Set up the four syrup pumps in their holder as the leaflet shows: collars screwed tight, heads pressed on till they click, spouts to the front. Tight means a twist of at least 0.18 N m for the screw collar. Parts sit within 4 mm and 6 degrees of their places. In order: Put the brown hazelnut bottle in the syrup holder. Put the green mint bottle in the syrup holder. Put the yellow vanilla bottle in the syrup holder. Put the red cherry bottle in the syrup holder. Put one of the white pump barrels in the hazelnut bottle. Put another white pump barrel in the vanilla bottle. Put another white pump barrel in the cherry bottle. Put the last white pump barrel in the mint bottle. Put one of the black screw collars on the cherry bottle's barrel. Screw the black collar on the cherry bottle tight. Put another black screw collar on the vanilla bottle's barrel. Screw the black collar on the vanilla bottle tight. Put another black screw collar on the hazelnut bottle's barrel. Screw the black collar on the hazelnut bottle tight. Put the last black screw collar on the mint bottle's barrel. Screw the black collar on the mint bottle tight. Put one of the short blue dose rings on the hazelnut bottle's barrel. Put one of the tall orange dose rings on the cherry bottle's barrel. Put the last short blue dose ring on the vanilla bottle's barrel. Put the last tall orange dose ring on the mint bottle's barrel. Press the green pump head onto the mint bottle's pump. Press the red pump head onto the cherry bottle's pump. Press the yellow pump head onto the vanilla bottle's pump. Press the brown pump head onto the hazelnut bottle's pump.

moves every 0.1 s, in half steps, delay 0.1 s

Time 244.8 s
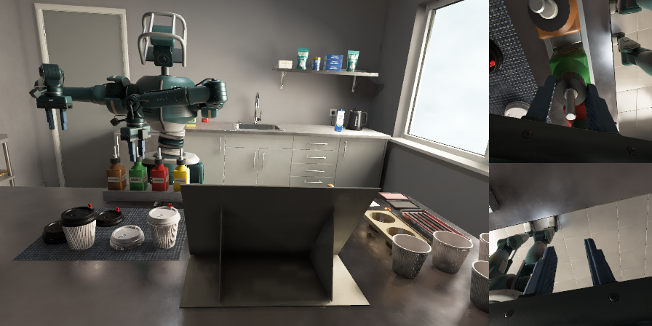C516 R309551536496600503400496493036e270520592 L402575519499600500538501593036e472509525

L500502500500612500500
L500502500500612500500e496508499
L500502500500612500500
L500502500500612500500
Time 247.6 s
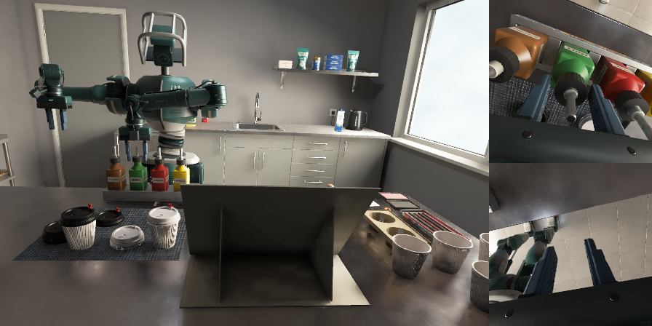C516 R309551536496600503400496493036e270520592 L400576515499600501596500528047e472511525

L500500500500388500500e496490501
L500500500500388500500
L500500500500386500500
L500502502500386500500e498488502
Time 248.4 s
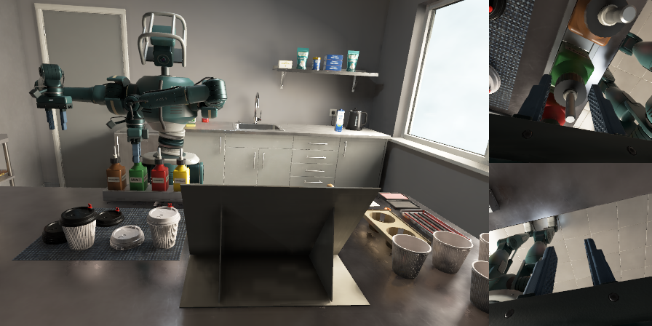C516 R309551536496600503400496493036e270520592 L401576521499600499477501597047e471507525

L500500500500388500500
L500500500500386500500e498488502
L500500500500386500500
L500500500500386500500
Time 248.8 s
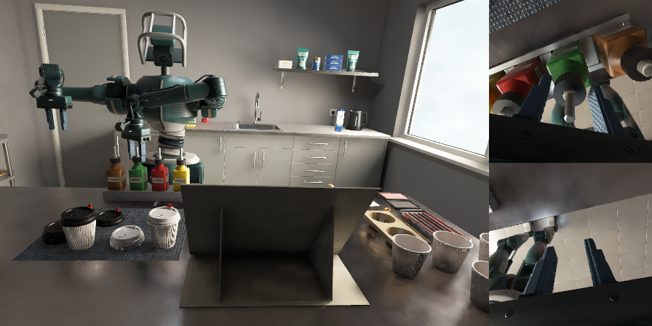C516 R309551536496600503400496493036e270520592 L398576523500600499409501541047e471504526

L500498500500388502500e496486503
L500500500500388502500
L500500500500388500500e497478505
L500500500500388500500
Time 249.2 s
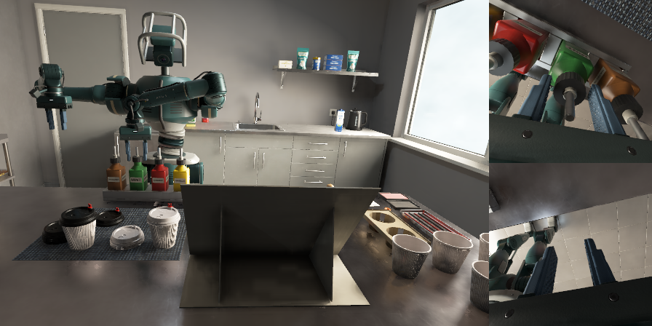C516 R309551536496600503400496493036e270520592 L395576522500600499407500463047e470501526

L500498500500386500500
L500500502500394500500
L500500500500432500500
hold
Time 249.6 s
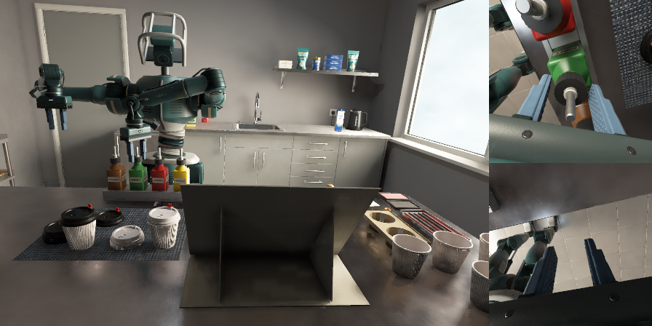C516 R309551536496600503400496493036e270520592 L393576519501600500462500408047e469498527

L500500500500496500500
L500500500500500500460e498492502
L500500500500500500460
L500500500500500500460
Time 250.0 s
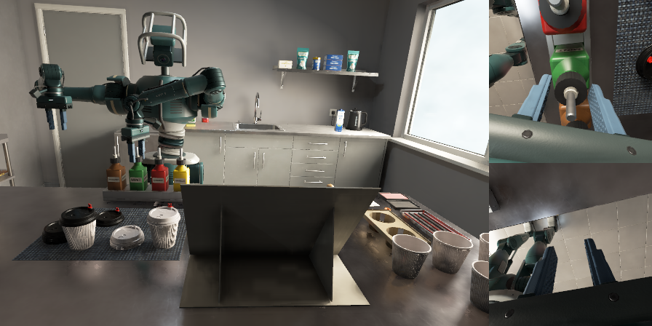C516 R309551536496600503400496493036e270520592 L393576519501600500473500404047e469497527

L500500500500500500463
L500500500500508500500
L500500500500546500500
L500500500500586500500
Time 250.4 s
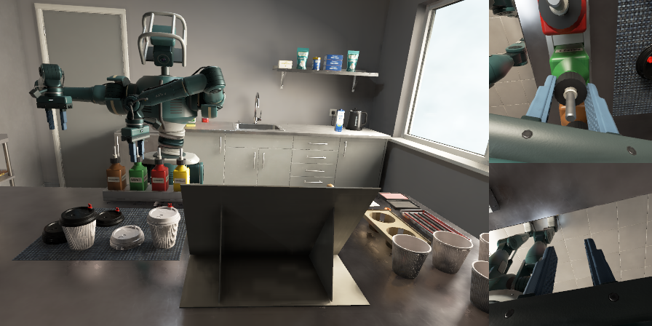C516 R309551536496600503400496493036e270520592 L393576519501600500471500404036e468497527

L500500500500608500500e507520495
L500500500500614500500
L500500500500614500500e506514497
L500500500500614500500
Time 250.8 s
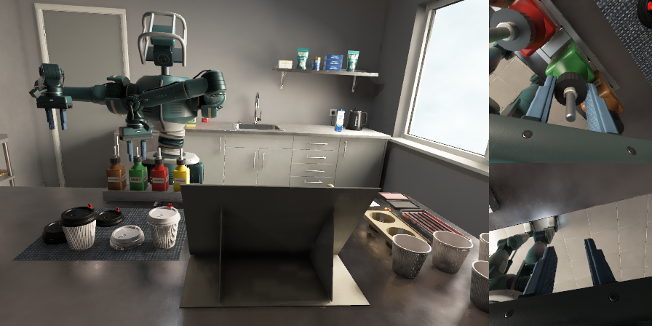C516 R309551536496600503400496493036e270520592 L394576522501600499416500445036e470501526

L500500500500614500500
L500500498500614500500e504512497
L498500498500612500500
L498500500500612500500
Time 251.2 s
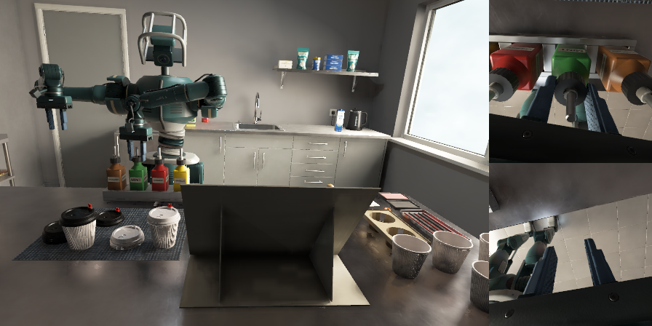C516 R309551536496600503400496493036e270520592 L397576523500600499403500523036e471504526

L500502500500614500500e500514498
L500502500500614502500
L500500500500614502500e504508499
L500500500500614500500
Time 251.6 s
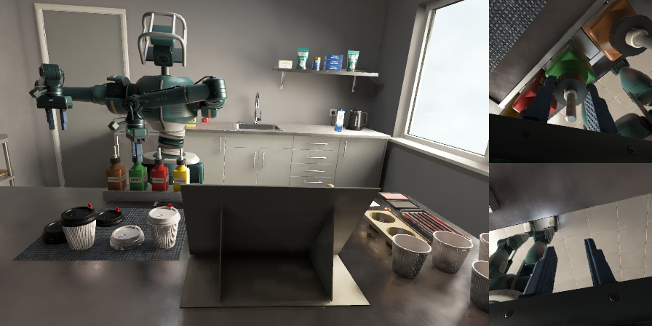C516 R309551536496600503400496493036e270520592 L401576522500600499449500586036e471506525

L498500500500614500500
L498502502500614500500e498510498
L500500500500614500500
L500500500500614500500
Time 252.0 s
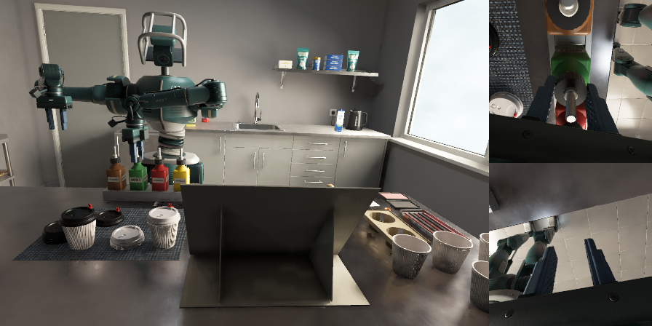C516 R309551536496600503400496493036e270520592 L402576519499600500518500598036e471508525

L500502500500612500500e504508499
L500502500500612500500
L500502500500614500500
L500502500500614500500e502504500
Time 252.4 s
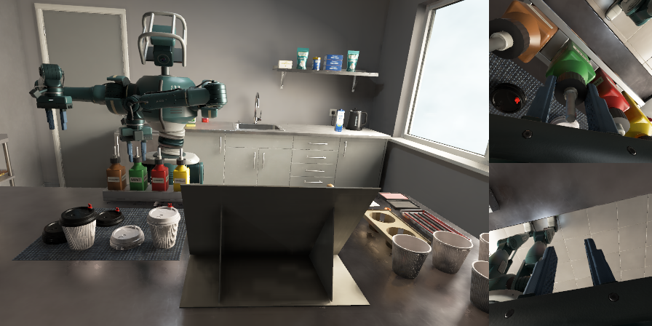C516 R309551536496600503400496493036e270520592 L401576516499600501589500546036e472510525

L500502500500614500500
L500500500500614500500
L500500500500614500500
L500500500500612500500e502506500
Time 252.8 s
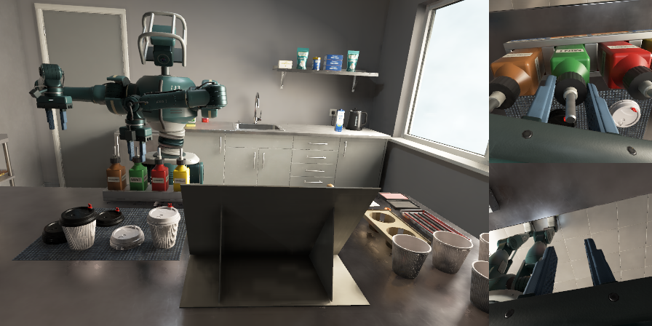C516 R309551536496600503400496493036e270520592 L398576515500600501594500466036e472512525

L500500500500612500500
L498500500500606500500e500500500
L498500500500570500500
hold
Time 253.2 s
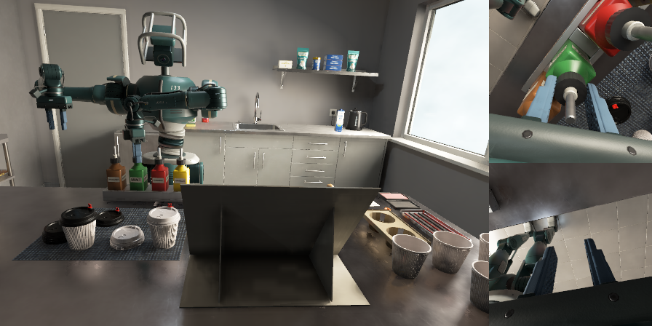C516 R309551536496600503400496493036e270520592 L394577516501600501543500410036e472513525

L500500500500504502500
hold
hold
L498500500500500500514
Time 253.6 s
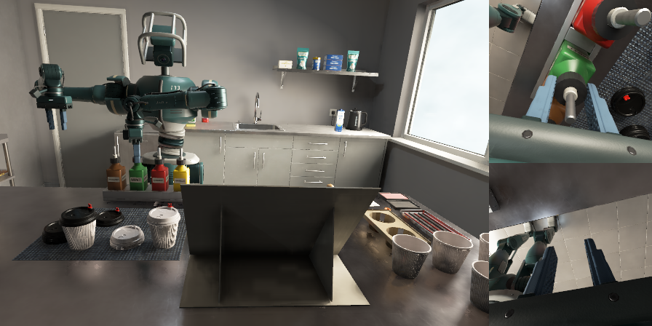C516 R309551536496600503400496493036e270520592 L394577516501600500531500405036e472513525

L500500500500500500511
L500500500
hold
L500500500500494500500
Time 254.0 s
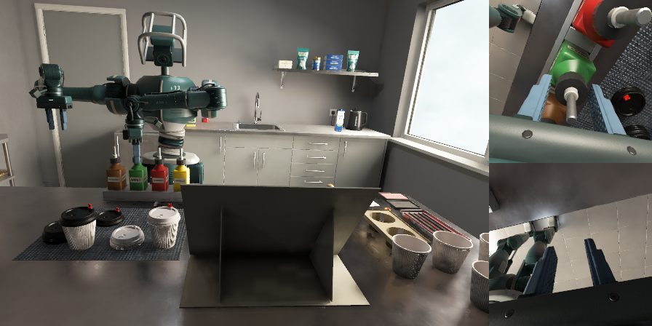C516 R309551536496600503400496493036e270520592 L394577516501600500531500405047e472513525

L500500500500456500500
L500500500500414500500
L500500500500392500500e498494500
L500500500500388500500
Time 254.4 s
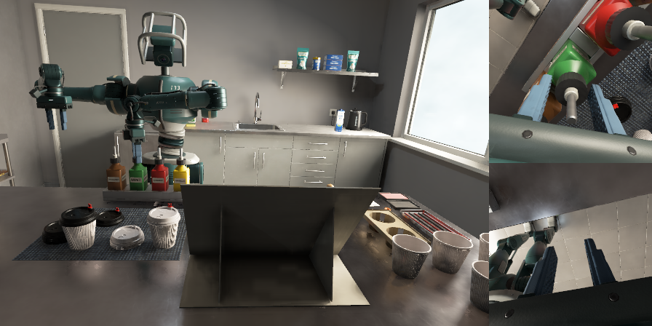C516 R309551536496600503400496493036e270520592 L395576515501600501558500419047e472513525

L500500500500386500500e496488501
L500500500500386500500
L500500500500386500500
L500500500500388500500
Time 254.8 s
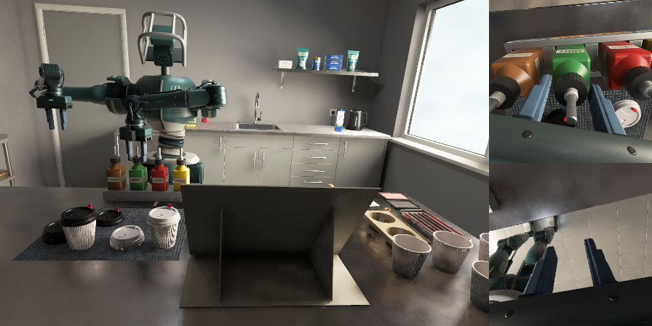C516 R309551536496600503400496493036e270520592 L398576515500600501599500486047e472511525

L500500500500388500500e502490502
L500500500500386500500
L500500500500386500500
L500500500500388500500e498492500
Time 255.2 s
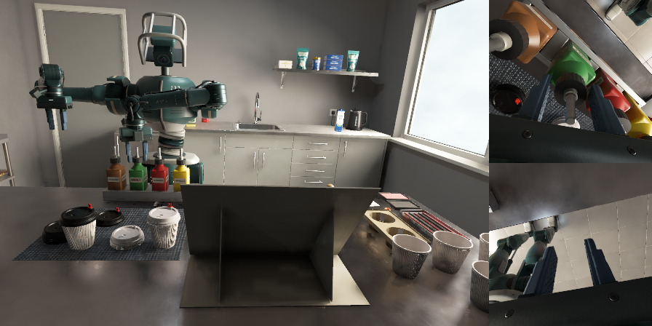C516 R309551536496600503400496493036e270520592 L401577517499600501578500562047e472510525

L500500500500388500500
L500500500500386500500
L500500500500386500500e496492501
L500500500500386500500
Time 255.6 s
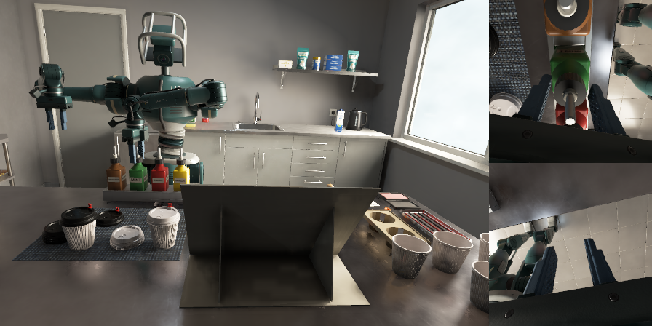C516 R309551536496600503400496493036e270520592 L402577520499600500509500600047e471509525

L500500500500388500500e498484502
L500500500500388500500
L500500500500386500500
L500500500500386500500e498488502
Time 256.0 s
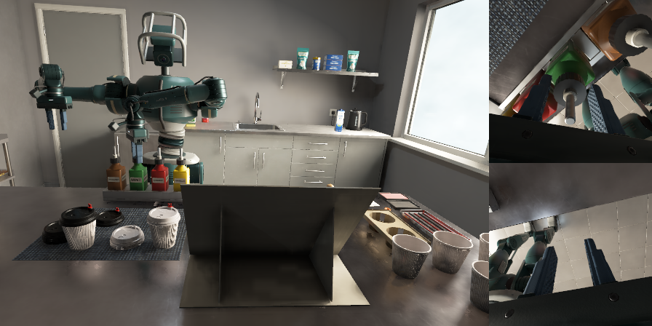C516 R309551536496600503400496493036e270520592 L400577523500600499434501575047e471506525

L500500500500388500500
L500500500500388500500
L500500500500386502500e498486502
L500500500500386502500
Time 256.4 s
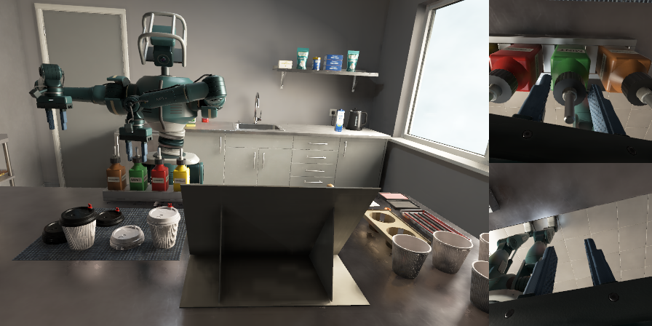C516 R309551536496600503400496493036e270520592 L396577523501600499400501504047e470504526

L500500500500388500500e492482503
L500500500500388500500
L500498500500386500500
L500500500500394500500e497480505
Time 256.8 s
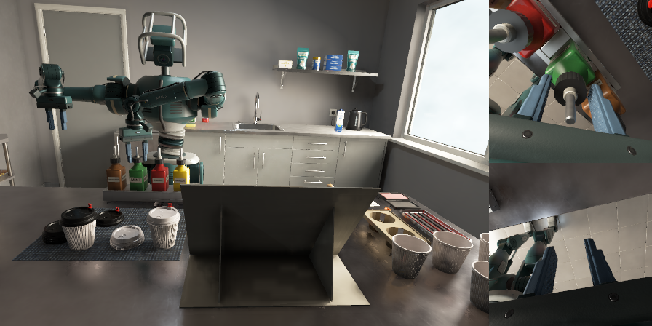C516 R309551536496600503400496493036e270520592 L394577521501600499428500430047e469500526

L500502500500432500500
hold
L500500500500496500500
L500500500500500500460
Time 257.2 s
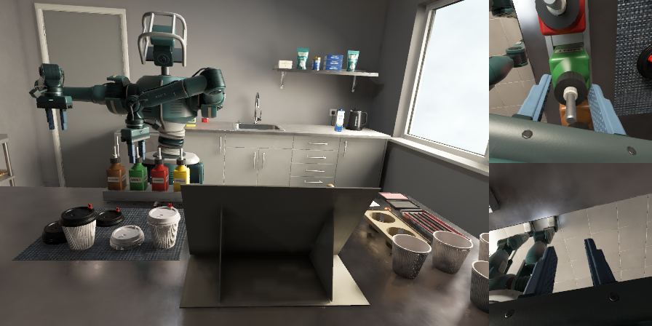C516 R309551536496600503400496493036e270520592 L393577519501600500471500404047e469498527

L500500500500500500460
L500500500500500500460
hold
L500500500500508500500
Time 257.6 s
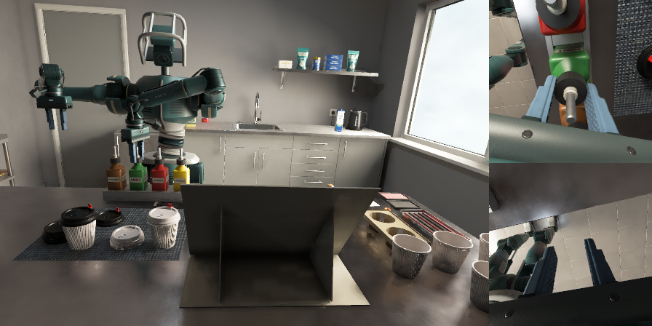C516 R309551536496600503400496493036e270520592 L393577519501600500471500404036e469498527

L500500500500546500500
L500500500500586500500
L500500500500608500500
L500500500500612500500e506514497
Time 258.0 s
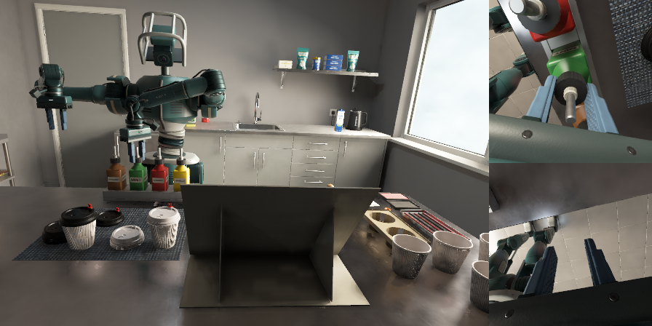C516 R309551536496600503400496493036e270520592 L393577520501600500444500417036e469500526

L500500500500614500500
L500500500500614500500
L500500500500614500500e502512498
L500500498500614500500
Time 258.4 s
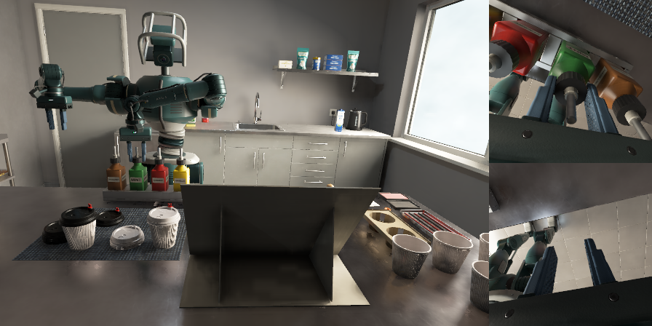C516 R309551536496600503400496493036e270520592 L396577523501600499401501484036e470504526

L500500500500614500500
L500500500500614500500e500512498
L498502500500612502500
L498502500500614502500e504506499
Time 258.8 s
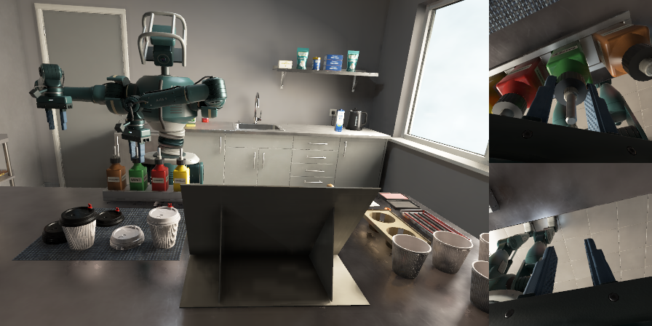C516 R309551536496600503400496493036e270520592 L399577523500600499421501561036e471506525

L500500500500614500500
L500500500500614500500
L498502500500614500500
L500500500500614502500e504508499
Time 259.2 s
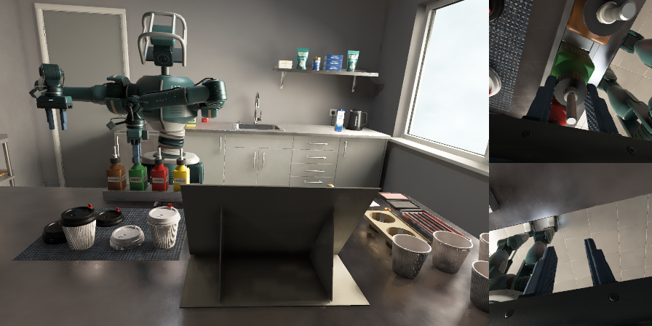C516 R309551536496600503400496493036e270520592 L402577521500600500489500599036e471508525

L500500500500612502500
L500500500500614500500
L498500500500614500500e496508499
L498500500500614500500
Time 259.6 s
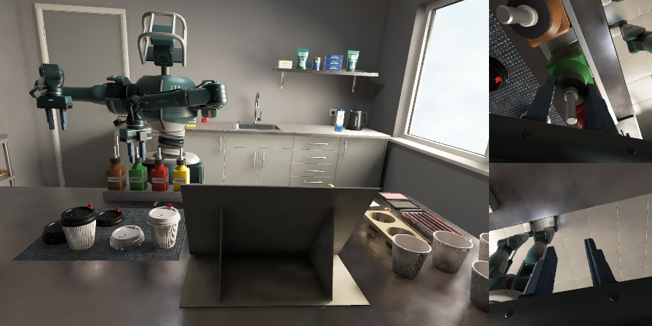C516 R309551536496600503400496493036e270520592 L402577517499600500565500576036e472510525

L500500500500614500500
L500500500500614500500e502506500
L500502500500614502500
L500502500500612502500e500502500
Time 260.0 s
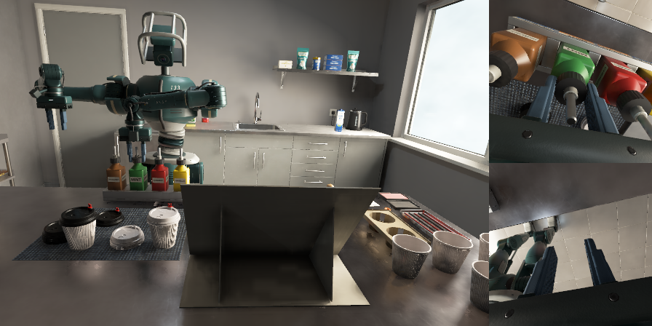C516 R309551536496600503400496493036e270520592 L400577515500600501599500515036e471512525

L500500500500612500500
L498500500500614500500
L500502500500614500500
L500500500500606502500e502504500
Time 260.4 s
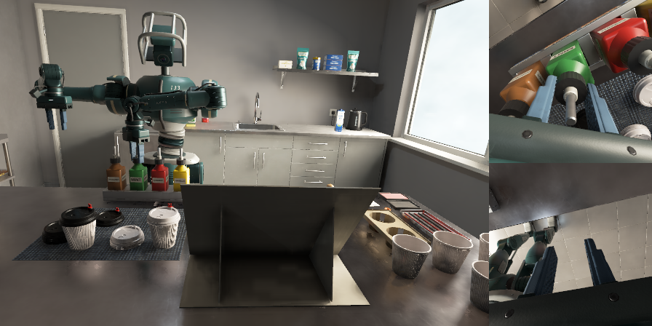C516 R309551536496600503400496493036e270520592 L396577515501600501572500431036e472513525

L500500500500568502500
L500500500500528502500
hold
L500500500500500500500
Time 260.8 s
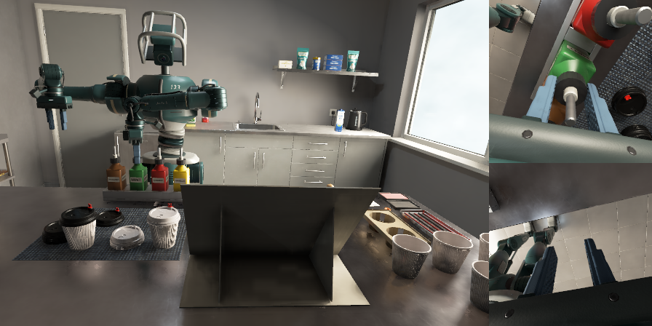C516 R309551536496600503400496493036e270519592 L394577516501600500530500404036e472513525

L500500500500500500514
L500500500500500500511
hold
hold
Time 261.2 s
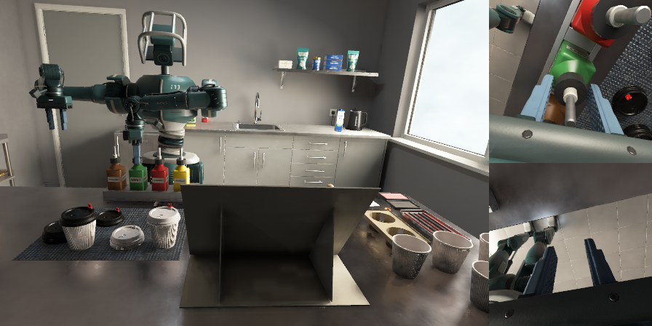C516 R309551536496600503400496493036e270519592 L394577516501600500529500404043e472513525

L500500500500492500500
L500500500500456500500
L500500500500418500500e496492501
L500500500500398500500
